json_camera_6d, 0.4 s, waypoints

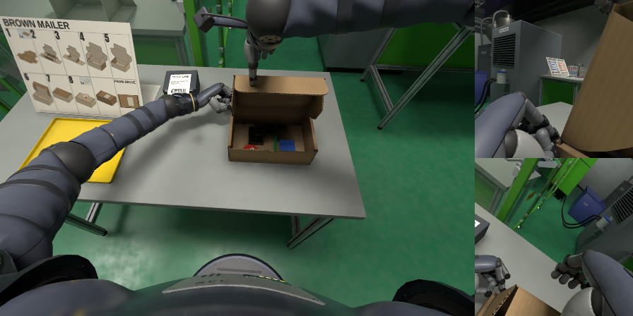R 38 -220 516, 0 41 91, 6 -91 41, 70, tips 15 5 124, 21 89 125, 4 90 125, -12 90 121, -28 91 108. L -1 -179 716, 83 37 41, -41 91 2, 0, tips 21 -44 80, 17 -48 125, 6 -44 74, -10 -40 66, -22 -39 60. Camera 1388, 0 -53 -85
{"right": {"position": [0.038, -0.220, 0.516], "rotation": [-0.998, -0.051, 0.023, 0.056, -0.912, 0.406], "gripper": 0.070, "thumb": [0.015, 0.005, 0.124], "index": [0.021, 0.089, 0.125], "middle": [0.004, 0.090, 0.125], "ring": [-0.012, 0.090, 0.121], "little": [-0.028, 0.091, 0.108]}, "left": {"position": [-0.001, -0.179, 0.716], "rotation": [0.368, 0.184, -0.911, -0.410, 0.912, 0.018], "gripper": 0.000, "thumb": [0.021, -0.044, 0.080], "index": [0.017, -0.048, 0.125], "middle": [0.006, -0.044, 0.074], "ring": [-0.010, -0.040, 0.066], "little": [-0.022, -0.039, 0.060]}}

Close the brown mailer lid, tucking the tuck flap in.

{"right": {"position": [0.036, -0.175, 0.530], "rotation": [-0.998, -0.046, 0.030, 0.053, -0.961, 0.273], "gripper": 0.071, "thumb": [0.015, 0.004, 0.125], "index": [0.021, 0.089, 0.125], "middle": [0.004, 0.090, 0.125], "ring": [-0.013, 0.089, 0.121], "little": [-0.028, 0.091, 0.108]}, "left": {"position": [-0.001, -0.179, 0.716], "rotation": [0.369, 0.184, -0.911, -0.410, 0.912, 0.018], "gripper": 0.000, "thumb": [0.021, -0.044, 0.080], "index": [0.017, -0.048, 0.125], "middle": [0.006, -0.044, 0.074], "ring": [-0.010, -0.039, 0.067], "little": [-0.022, -0.039, 0.060]}}
